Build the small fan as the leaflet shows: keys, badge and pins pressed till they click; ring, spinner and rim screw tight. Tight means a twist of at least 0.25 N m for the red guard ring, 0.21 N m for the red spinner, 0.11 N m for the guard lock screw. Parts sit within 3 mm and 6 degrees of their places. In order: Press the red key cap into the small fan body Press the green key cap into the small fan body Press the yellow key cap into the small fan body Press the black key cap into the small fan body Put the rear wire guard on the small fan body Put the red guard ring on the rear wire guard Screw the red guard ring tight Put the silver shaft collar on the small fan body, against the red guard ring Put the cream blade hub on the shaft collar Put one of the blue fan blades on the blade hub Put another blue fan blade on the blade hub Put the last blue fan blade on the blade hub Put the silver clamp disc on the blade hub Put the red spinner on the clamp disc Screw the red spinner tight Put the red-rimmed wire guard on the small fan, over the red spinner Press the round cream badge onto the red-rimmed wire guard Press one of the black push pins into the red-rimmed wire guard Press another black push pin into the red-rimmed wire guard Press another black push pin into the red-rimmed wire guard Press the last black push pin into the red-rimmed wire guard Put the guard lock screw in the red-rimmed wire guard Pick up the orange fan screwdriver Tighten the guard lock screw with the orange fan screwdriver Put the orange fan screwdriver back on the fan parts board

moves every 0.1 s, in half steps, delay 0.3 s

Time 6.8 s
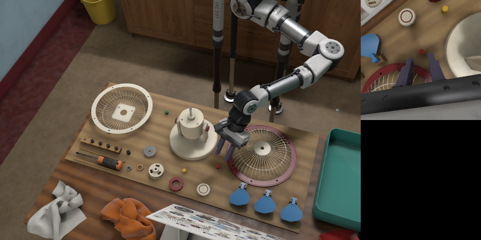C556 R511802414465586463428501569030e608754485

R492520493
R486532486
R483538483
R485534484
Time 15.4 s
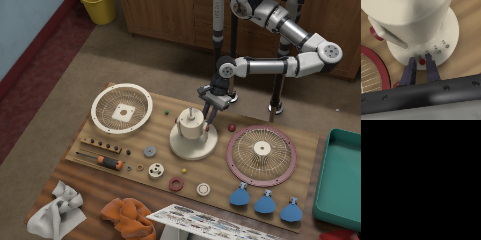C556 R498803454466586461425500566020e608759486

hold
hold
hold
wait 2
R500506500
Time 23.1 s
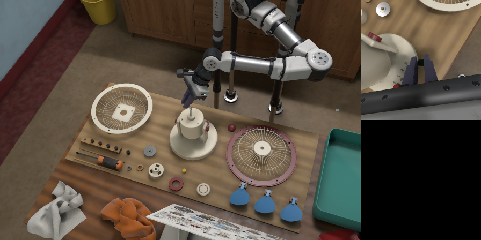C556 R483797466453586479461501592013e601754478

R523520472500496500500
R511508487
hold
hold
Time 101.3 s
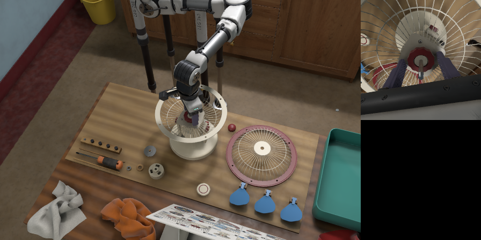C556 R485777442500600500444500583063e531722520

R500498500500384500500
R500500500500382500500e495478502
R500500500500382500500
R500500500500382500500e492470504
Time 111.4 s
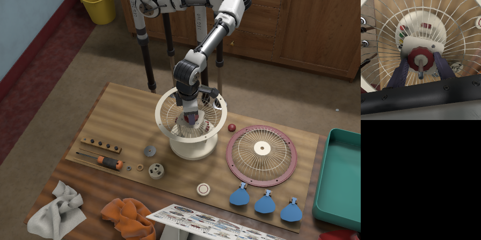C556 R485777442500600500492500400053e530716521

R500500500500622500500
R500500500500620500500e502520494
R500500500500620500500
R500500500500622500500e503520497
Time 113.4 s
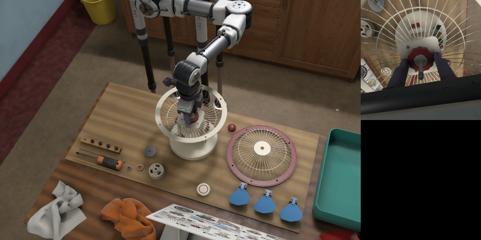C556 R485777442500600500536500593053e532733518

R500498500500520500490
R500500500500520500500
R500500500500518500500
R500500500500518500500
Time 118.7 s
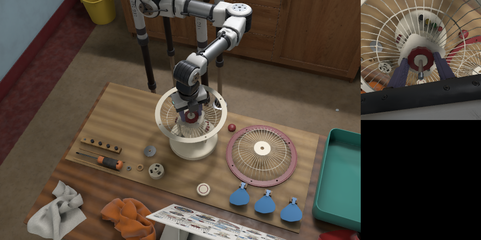C556 R485777442500600500594500534051e532735518

hold
R500500500500502500515
R500500500500502500512
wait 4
R500500500500486500500
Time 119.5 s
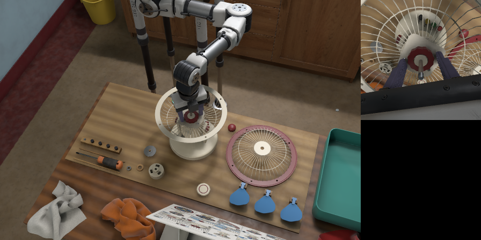C556 R485777442500600500594500533066e532735518

R499500502500462500500e501490503
R499500502500434500500
R500498500500410500500e501488503
R500500500500394500500
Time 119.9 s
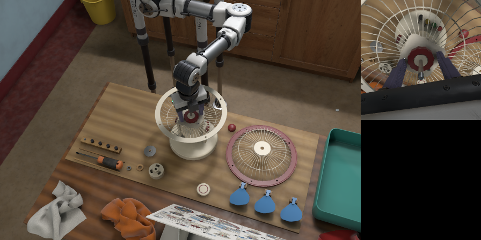C556 R485777442500600500591500540063e532735518

R502500501500390500500e500486504
R502500501500388500500
R500498500500388500500e500486504
R498498499500388500500
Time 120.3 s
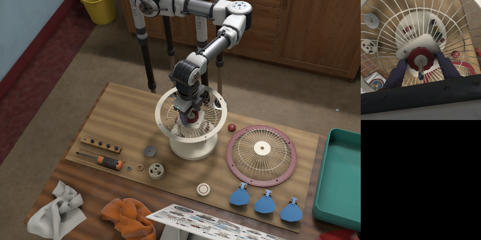C556 R485777443500600500546500589063e532733519

R500498500500390500500e500484504
R500498500500400500500
R501498503500420500500
R500500500500448500500e499490502
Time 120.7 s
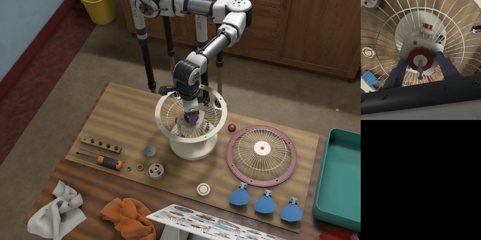C556 R485777442500600500457500590063e532730519

R500500500500476500500
hold
hold
R500500500500500500460
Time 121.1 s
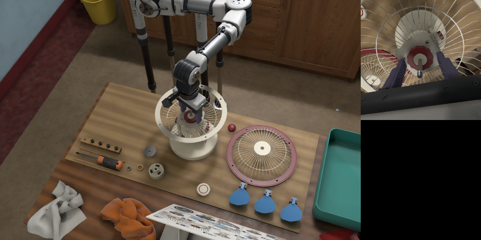C556 R485777443501600500424500565063e532728520

R500500500500500500460
R500500500500500500460
hold
R498500499499500502460
R497500501499500502490
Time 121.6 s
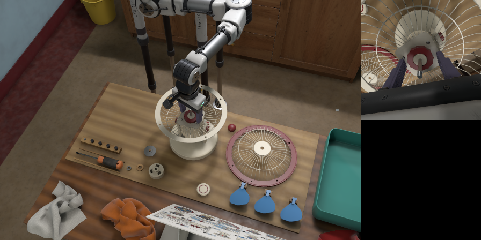C556 R486777443501600500424501565052e532728520

R497500501500502500490
R497500501502502501490
hold
hold
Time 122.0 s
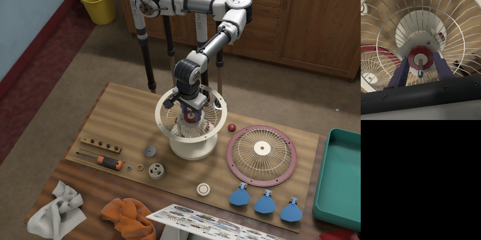C556 R486777443500600499424500565050e532728520

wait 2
R497500501502508501500
R497500501502516501500
R497500501500522500500
R500500500500500500500
hold
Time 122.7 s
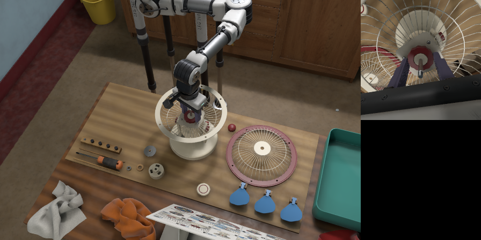C556 R486777443500600500426501568050e532728520

hold
hold
hold
R500500500500504500500
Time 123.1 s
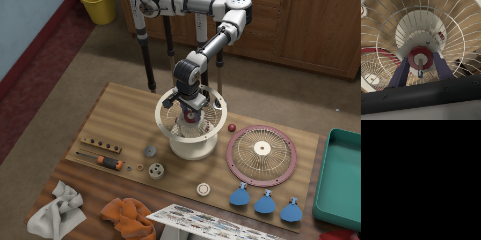C556 R486777443500600500426500567049e532729520

R500500500500506500500
hold
R500500500500506500500
hold
hold
hold
R500500500500504500514
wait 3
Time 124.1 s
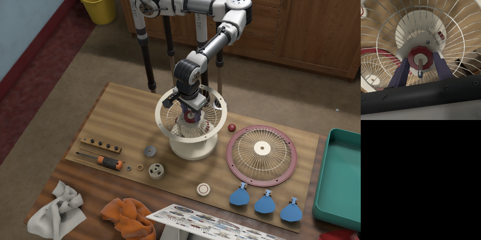C556 R486777443500600500427500568049e532729520

hold
hold
R500494500
R500480500
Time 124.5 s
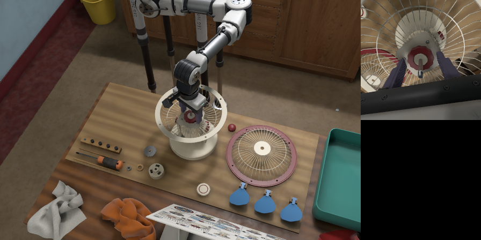C556 R486777443500600500428500569063e532729520

R498462499
R496444499e492464497
R482442491500506500500
R457454478500512500500
R426472462500518500469
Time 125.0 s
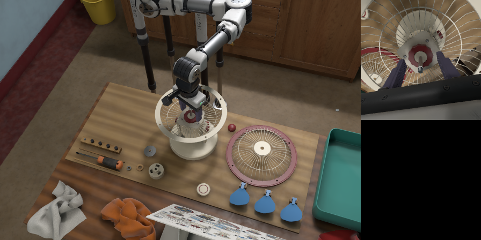C556 R485771442500600500428500570063e531725519

R405486450500524500500
R394500446500528500500e438492413
R393516444500528500500e433498416
R398536448498528499500e435512423
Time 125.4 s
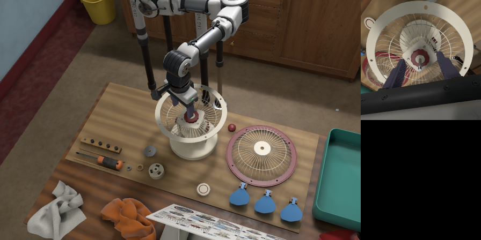C556 R474762437500600500436500576063e524721507

R407556453498530499500e438528430
R415574458500530500500e443536441
R421586460499528502500e447544448
R425592462497528501500e445546452
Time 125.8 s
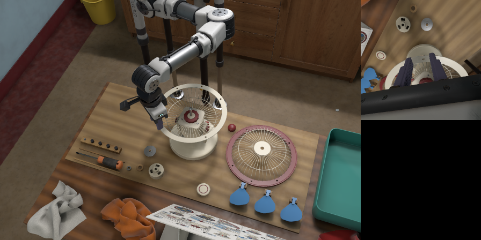C556 R452767426501600500453500588032e510723490

R426592462498528499500
R433588467500526500500
R444584473499522502500
R463570480497514501500
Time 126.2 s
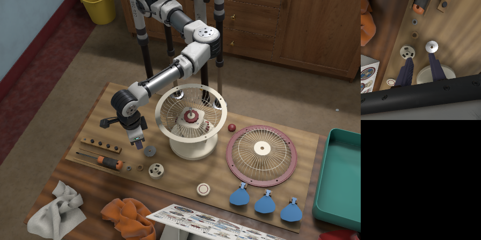C556 R435785417501600500473500596032e497732480

R483548489498506499500e484518492
R496528499
hold
hold
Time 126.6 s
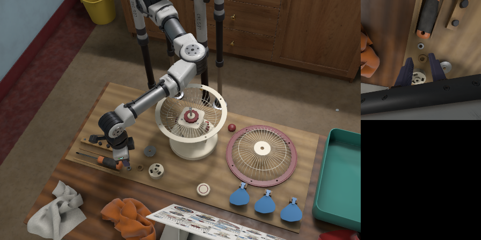C556 R424802412501600500487500599032e489740475

hold
R500510500
R500522500
R502536501499498502500
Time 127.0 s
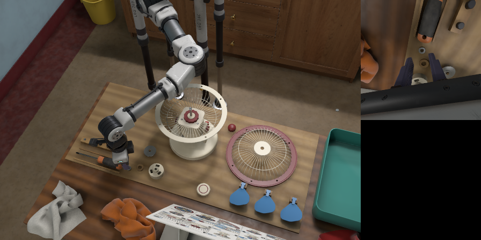C556 R424803412501600500487500599032e489741475

R501542503
R499538502
R499530502
R499522502
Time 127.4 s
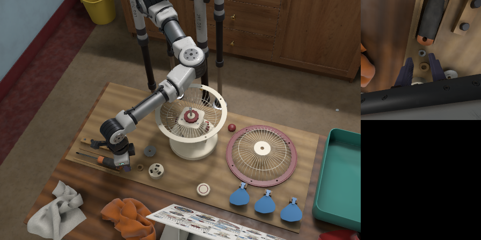C556 R424810412500600500486500599032e489745475

R500518500500498500500
R500510500
hold
hold
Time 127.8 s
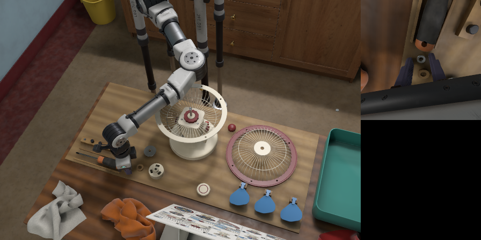C556 R424815413500600500485500599032e489748475

R501498498500500500468
hold
R500500500
hold
hold
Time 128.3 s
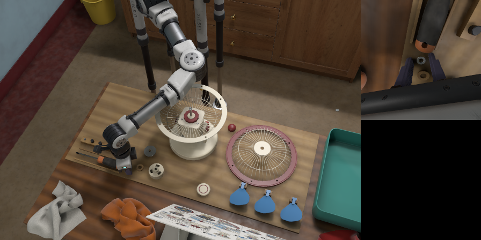C556 R424816413500600500485500599031e489748475

hold
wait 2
R502488501e504484501
R504470501
R511444506
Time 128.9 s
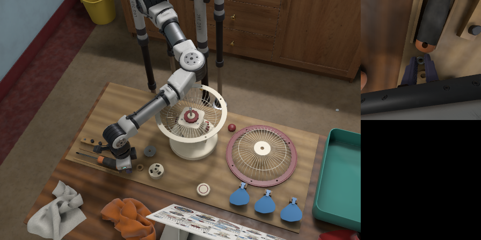C556 R424816413500600500485500599016e489748475

R519424511
R531402515e531450514
R536388518e532444518
R538382518e532440523
